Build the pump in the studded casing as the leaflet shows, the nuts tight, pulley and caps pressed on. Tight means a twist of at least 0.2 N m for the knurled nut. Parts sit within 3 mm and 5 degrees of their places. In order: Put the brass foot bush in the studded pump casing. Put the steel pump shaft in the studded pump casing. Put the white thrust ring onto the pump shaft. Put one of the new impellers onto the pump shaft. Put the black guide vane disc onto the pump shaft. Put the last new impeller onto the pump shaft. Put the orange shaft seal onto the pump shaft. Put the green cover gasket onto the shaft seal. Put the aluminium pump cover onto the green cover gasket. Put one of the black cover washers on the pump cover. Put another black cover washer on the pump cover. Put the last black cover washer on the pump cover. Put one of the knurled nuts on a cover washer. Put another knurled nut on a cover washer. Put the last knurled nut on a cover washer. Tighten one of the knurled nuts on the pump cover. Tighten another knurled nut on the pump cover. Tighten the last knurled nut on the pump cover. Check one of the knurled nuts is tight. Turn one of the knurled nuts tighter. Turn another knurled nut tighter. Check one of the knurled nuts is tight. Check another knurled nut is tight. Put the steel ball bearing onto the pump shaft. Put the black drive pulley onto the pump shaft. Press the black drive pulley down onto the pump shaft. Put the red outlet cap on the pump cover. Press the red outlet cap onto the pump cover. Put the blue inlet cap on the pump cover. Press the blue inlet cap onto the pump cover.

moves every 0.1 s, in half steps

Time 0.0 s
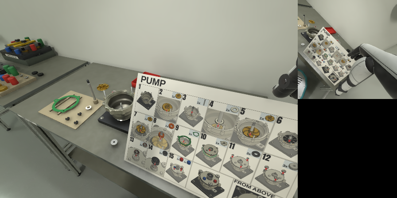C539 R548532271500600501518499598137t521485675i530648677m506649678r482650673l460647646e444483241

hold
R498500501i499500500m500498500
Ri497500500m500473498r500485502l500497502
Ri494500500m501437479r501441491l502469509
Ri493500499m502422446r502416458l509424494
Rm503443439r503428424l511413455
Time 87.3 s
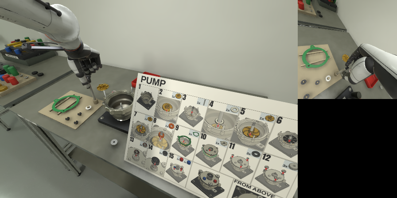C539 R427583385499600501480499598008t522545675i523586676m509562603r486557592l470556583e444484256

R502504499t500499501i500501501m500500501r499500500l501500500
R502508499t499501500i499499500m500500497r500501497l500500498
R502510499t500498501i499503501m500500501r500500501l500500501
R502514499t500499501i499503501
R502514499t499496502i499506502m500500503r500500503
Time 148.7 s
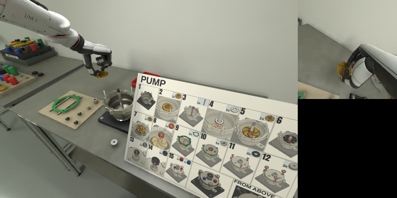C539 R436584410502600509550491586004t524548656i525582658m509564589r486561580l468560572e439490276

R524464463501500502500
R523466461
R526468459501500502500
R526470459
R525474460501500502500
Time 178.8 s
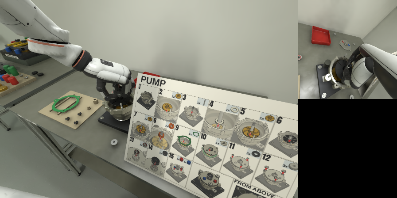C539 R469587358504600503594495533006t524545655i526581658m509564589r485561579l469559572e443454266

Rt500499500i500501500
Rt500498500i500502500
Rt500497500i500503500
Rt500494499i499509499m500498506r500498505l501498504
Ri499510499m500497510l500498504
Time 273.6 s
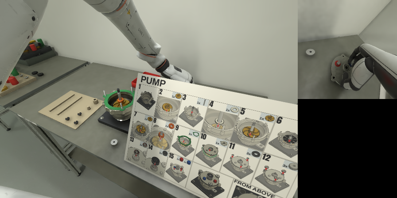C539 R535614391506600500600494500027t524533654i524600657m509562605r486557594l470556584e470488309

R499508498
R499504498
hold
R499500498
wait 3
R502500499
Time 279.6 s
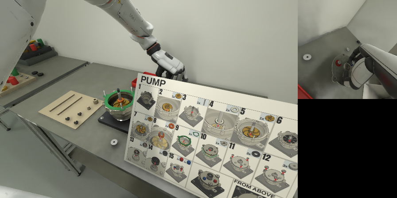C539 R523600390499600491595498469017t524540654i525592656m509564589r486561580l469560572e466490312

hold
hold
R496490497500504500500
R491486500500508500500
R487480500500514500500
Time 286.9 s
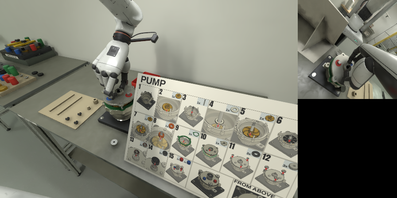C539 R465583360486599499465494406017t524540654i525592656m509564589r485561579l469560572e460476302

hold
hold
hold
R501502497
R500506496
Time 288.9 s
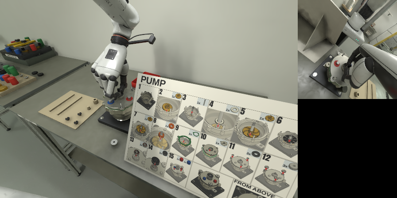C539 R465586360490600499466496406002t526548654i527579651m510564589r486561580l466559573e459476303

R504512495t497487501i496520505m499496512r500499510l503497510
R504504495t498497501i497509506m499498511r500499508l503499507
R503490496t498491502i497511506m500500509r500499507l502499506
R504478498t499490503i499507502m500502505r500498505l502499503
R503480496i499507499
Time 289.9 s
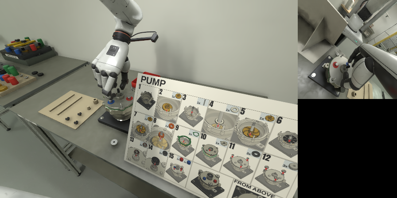C539 R465582360486599499465494406025t523534655i524599656m509562606r486557593l470555584e460476302

R501466497t500502500i500500501
R498458496t500504499i500498499m500500499r500500499l500500499
R492458497499500498500t500503500i500498500m500499500r500500501l500500501
R469470496496500493500t500502499i500497499m500500499r500500499l500501500
R442484492494502488500t501505499i501494499m500500496r500500497l500501497
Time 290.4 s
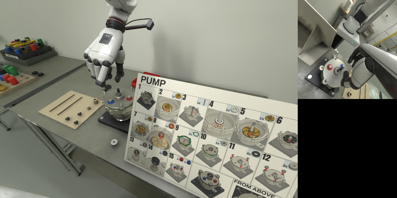C539 R461572359489599498465494407020t524538654i524596656m509562605r486557593l470556584e457472298

R419494487490504485500t500499500i500499500m500501500r500500501l500500499
R412498487491504487500t501504499i501495499m500500499r500500499l500500499
R417506487t500499501i500500501m500500503r500500502l500499502
R427514488499500498500t500501500i500498500m500500501l500500501
R433524487t500505499i500495499m500500497r500500497l500500498
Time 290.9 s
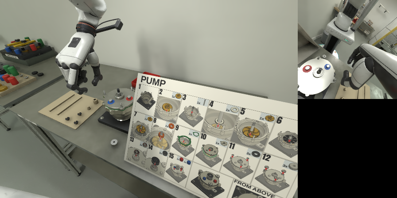C539 R439575356499600493462493408017t524540654i524593656m509562605r486557593l470555584e447471298

R435536486t500501500i500499500m500500501r500500501l500500501
R435548484t500502500i500497500m500500499r500500499l501500499
R438556480t500497501i500502501m500500503r500500502l501500502
R442558483t500499501r500500501
R447556484
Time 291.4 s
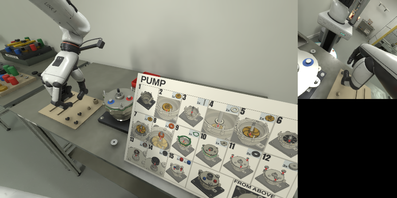C539 R422589352499600492462492408015t524541654i525592656m509561605r486557593l470556584e440473301

R455560487
R462562488
R474558489
R486550491
R497542495
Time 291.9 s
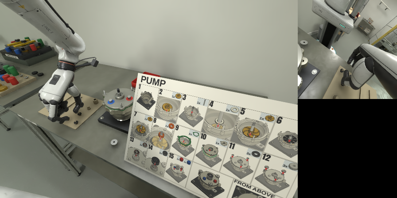C539 R413605350499600492462492408015t524541655i525592656m509562605r486557594l470556584e435479306

R501530497
R504514498
hold
R501498497
hold
hold
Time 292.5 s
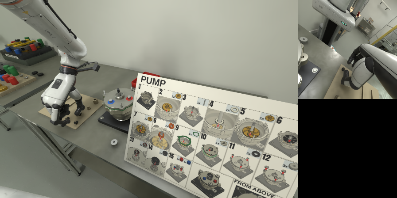C539 R413608350498600493462493408015t524541655i525592656m509562605r486557594l470556584e435481307

R501502497501498502500
R501506497501496502500
R503508496500494500500
R503510496500490500500
R501512497500488500500
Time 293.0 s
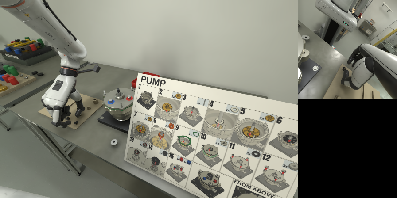C539 R413610350497600493467492406015t524541655i525592656m509562605r486557594l470556584e434482308

R501514497500488500500t500501500
R501514497
R501512497
R501508497
R501506497i500499500
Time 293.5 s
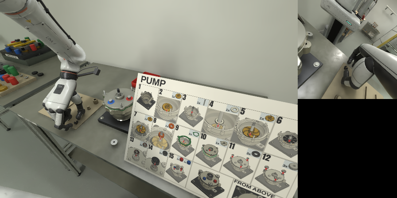C539 R413614350498600492472492404014t524542655i525592656m509562605r486557594l470556584e433484310

hold
hold
hold
hold
hold
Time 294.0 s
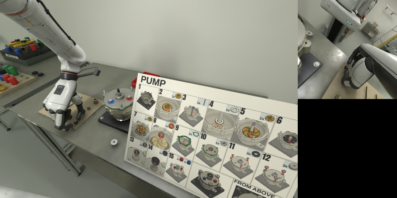C539 R413614350498600493472492404014t524542655i525591656m509562605r486557594l470556584e433484310

R504498498
hold
hold
hold
R503498496t500504500i500495500
hold
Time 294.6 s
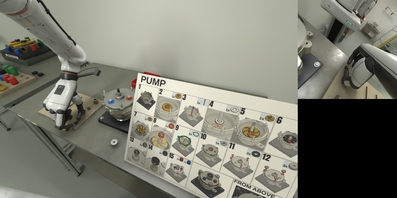C539 R414614349498600493472492404011t524544655i525589657m509562605r486557594l470556584e433484310

Rt500504500i500495500
Rt500503500i500495500
Ri501495500
Rt500502500i501495500
Rt500503500i501495500
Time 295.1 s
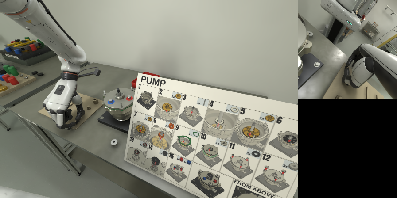C539 R414614349498600493472492404003t524548655i526582657m509562605r486557594l470556584e433484310

Rt500504500i500495500
Rt500499500i500495500
Rt500501499i500498499
Rt501503498i501497497m500500496r500500496l500500497
Rm500499495l500500496
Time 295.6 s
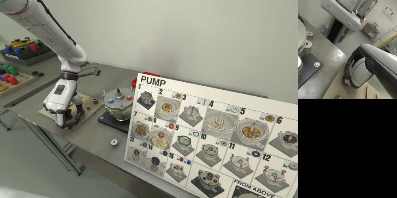C539 R414614349498600493472492404001t524548654i526580656m509562603r486557592l470556583e433484310

Rt501506498i501496498r500500496
Rm500500495r500500496l501501496
Rm500500495r500500496
Ri500495498r500501496l501501497
Rm500500496r500501496l500501497
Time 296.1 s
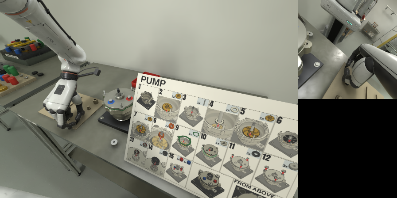C539 R414614349498600493472492404000t525549654i526580657m509561596r486557586l471557577e433484310

Rm500500496r500501496l500501497
hold
Rm500501497r499501497l500501497
hold
hold
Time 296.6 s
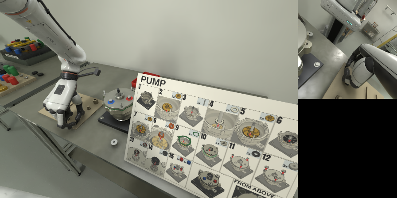C539 R414614349498600493472492404000t525549654i526580657m509562591r486558581l469559573e433484310

R501496497m500502498r500502498l500501499
R501494497
R502490499
R502488499
R502488499
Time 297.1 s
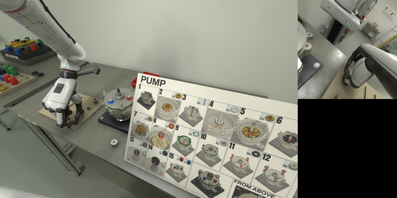C539 R414612349498600493472492404002t525549654i526580657m509564589r486560580l469560572e433483309

R501488497
R502486499
R502484499
R502482499
R501482497
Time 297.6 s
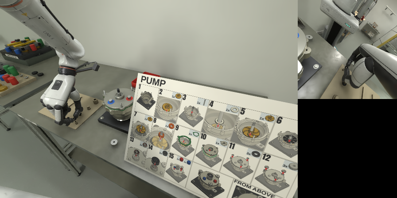C539 R414609350498600493472492404002t525549654i526580657m509564589r486560580l469560572e433482308

R501488497
hold
hold
R503488496
R503474496
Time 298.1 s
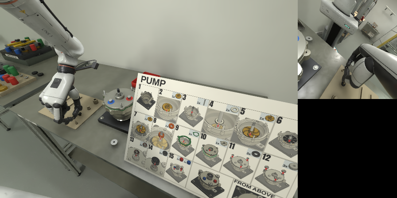C539 R414606349498600493472492404002t525549654i526580657m509564589r486560580l469560572e434481307

R505460497
R509450495
R515440494
R519438493
R529438492499502498500
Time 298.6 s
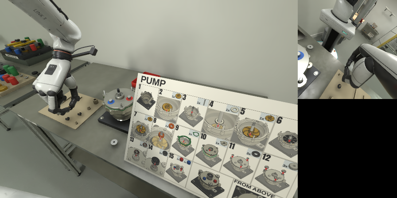C539 R417591349497600493472493404002t525549654i526580657m509564589r486560580l469560572e436474300

R538440492499504498500
R551442490499504498500
R556448487497504499500
R560456485497504499500
R562466484499504498500
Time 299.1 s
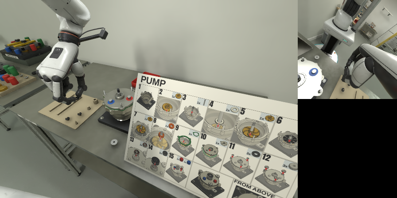C539 R431577346497600494468493406002t525549654i526580657m509564589r486560580l469560572e442466292

R564478485499506498500
R565488487497506499500
R570494491497508499500
R573494494499508498500t499504499r499501499
R575494497499508498500
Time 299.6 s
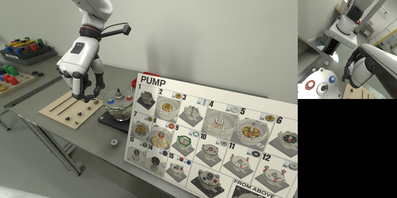C539 R450574344496600494462493408002t524549655i526580657m509564589r486560579l469560572e450464289

R573496498499508498500
R572502499499506498500
R569508503499504498500
R555520503
R541532501
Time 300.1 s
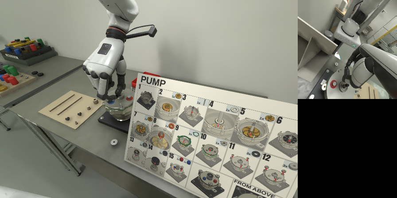C539 R468577344496600493457492410002t524549655i526580657m509564589r485561579l469560572e457467291

R522534500
R506524499
R499510498
R499502498
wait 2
R501500497
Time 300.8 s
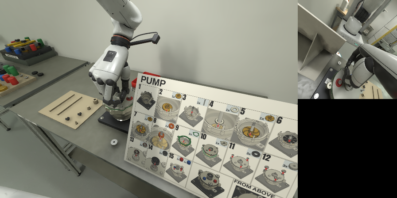C539 R470582345497600493458492410002t524549655i526580657m509564589r485561579l469560572e459469294

R500502496
R500504496
R501504497
R499504498
R499502498
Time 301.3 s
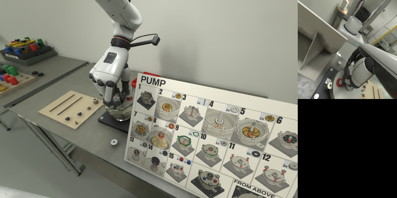C539 R470583345497600493457492410002t524549655i526580657m509564589r485561579l469560572e459469294

R499502498
hold
R501504497
hold
R500504500
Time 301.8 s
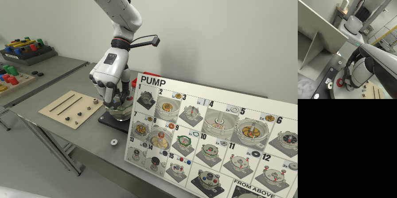C539 R470584344497600493458492410002t523549655i526580657m509564589r485561579l469560572e459470295

hold
hold
Ri501496498
Rt500501499i500499499
Rt500499500i500501500
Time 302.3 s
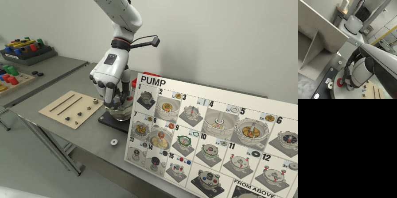C539 R470584345497600493458492410001t524549655i526580657m509564589r485561579l469560572e459470295

Rt500498500i500501500
Rt500497500i500502500
Rt500496500i499506500m500499503r500499502l500499502
Rt500498500m500499508r500499505l501497504
Rm500499508r500498505l501497508
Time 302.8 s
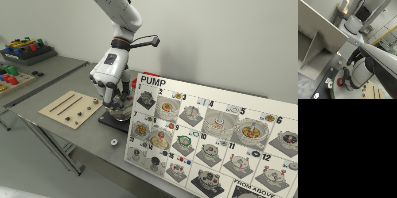C539 R469584345497600493458492410007t523546655i525585657m509563592r486560582l469558574e459470295

Rt501501500m500500509r500498509l500499505
Rm500500503r500499506l500499503
Rt501500500i500501500m500500503r500500505l501500502
Rm500500503r500500503l501500502
Rt500499500r500500503l501500502
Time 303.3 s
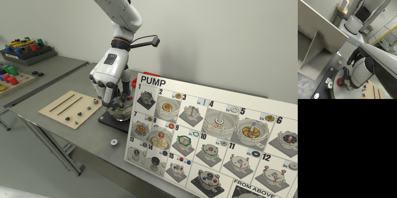C539 R470584345497600493458492410008t525546655i525588657m509562601r486558591l469556581e459470295

R501494497t500499500m499500503l500500502
R501490497t500498500i500501500m499500503r500499502l500500502
R499482498l500500502
R499478498m500500502
Rl501499501
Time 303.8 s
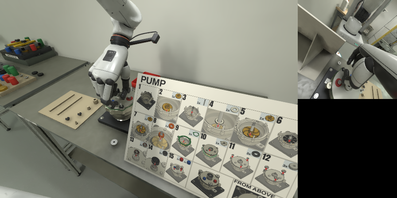C539 R469581345497600493458493410010t524544655i525589657m508562605r486557594l469556584e459469293

R501496497l501499501
Ri500500499
hold
R499496498
R494486496
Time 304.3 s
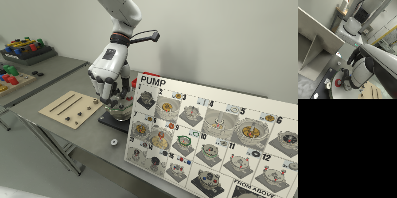C539 R469580345497600493458492410011t524544655i525589656m509562605r486557594l470555585e459468293

R487474496t500499500i499501500
R475472495
R464476496500498500500
R449488497500496500500
R433498501500494500500t500499500i500501500
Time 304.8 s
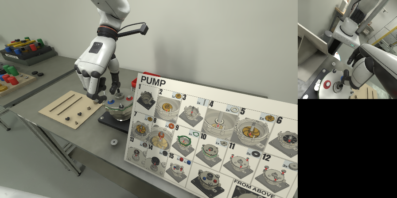C539 R459575344497600493459493409012t524543655i525590656m509562605r486557594l470555585e455466290

R420504503500492500500
R416504503500492500500
R415504505501492502500
R417506509501494502500t500499500
R420510510501494502500
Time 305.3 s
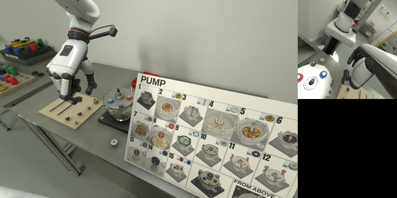C539 R436577347499600493466493406013t524542655i525591657m509562605r486557594l470555585e445466292

R424512510
R426520513501496502500
R427528515
R430536516502498504500
R434542511502498504500
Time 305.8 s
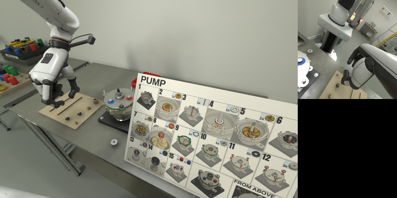C539 R415585351499600492469492405014t524542655i525591657m509562605r486557594l470555585e437472299

R439552513502496504500
R445556515
R458560515502498504500
R470560511504498503500
R482560509504498503500
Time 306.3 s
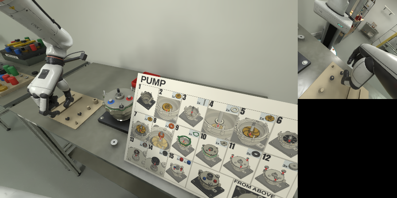C539 R402602355499600492472492404014t524542655i525591657m509562605r486557594l470555585e429482308

R488558508
R497546504
R501530502
R503514501
hold
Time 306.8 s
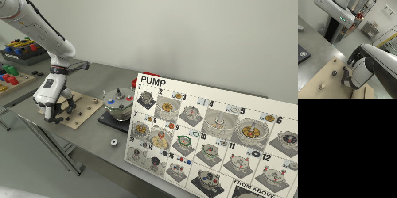C539 R401611356498600493472492404014t524542655i525591657m509562605r486557594l470555585e427489312

hold
R503504496
R500508496
R501510497
R501510497
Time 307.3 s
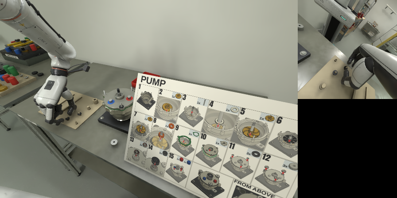C539 R401613356498600493472493404014t524542655i525591657m509562605r486557594l470555585e427489312

R503508496
R503504496
hold
R502500499
Rt500503500i500497500
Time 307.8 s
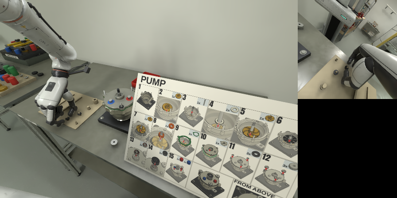C539 R401614356498600493472493404014t524542655i525591657m509562605r486557594l470555585e427490313

Rt500505500i500495500
Rt500505500
Ri501495500
Rt500502500i501495500
Rt500502500i501495500
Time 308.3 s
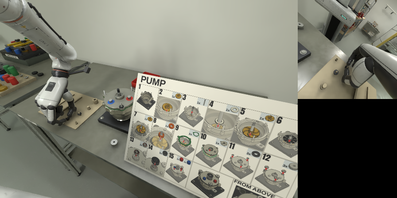C539 R401614356498600493472493404005t524548655i526584657m509562605r486557594l470555585e427490313

Rt500503500i500495500
Rt500503500i500495500
Rt500499500i500499500
Rt500501499i500498498m500500499r500500499l500500499
Rt501503498i501496497m500500496r500500496l500500497
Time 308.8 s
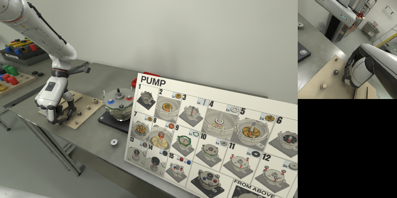C539 R401614356498600493472493404002t524548655i526581657m509562605r486557593l470555584e427490313

Rt500503498i500497498m500500495l501500496
Rt500504499i500496499m500500495r500500496l501501496
Rm500500496r500500496l501501496
Rm500500496r500501496
Ri501496498m500500496r500501496l500501497
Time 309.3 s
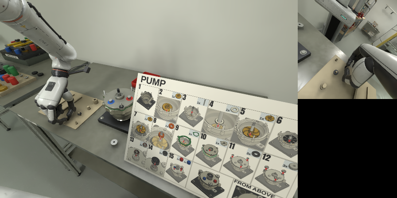C539 R401614356498600493472493404001t524549654i526581657m509562597r486557587l470556578e427490313

Rm500500496r500501496l500501497
Rm500500496r500501496l500501497
Rm500500496r500501496l500501497
Rm500501496l500501497
R502496499m500501497r500502498l500501498
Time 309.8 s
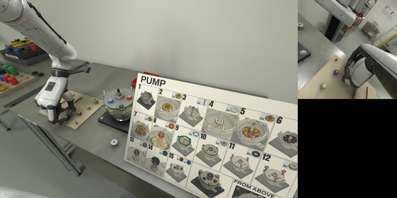C539 R401614356498600493472493404001t524549654i526581657m509563591r486558581l469558573e427490313

R502494499
R501492497
R501488497m500501499r499502499l500501499
R501488497
R503488496
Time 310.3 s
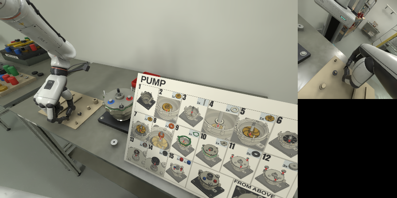C539 R401612356498600493472493404002t524549655i526581657m509564589r486561580l469560572e427489312

R503484496
R501482497
R501480497
R504482498
R504488498
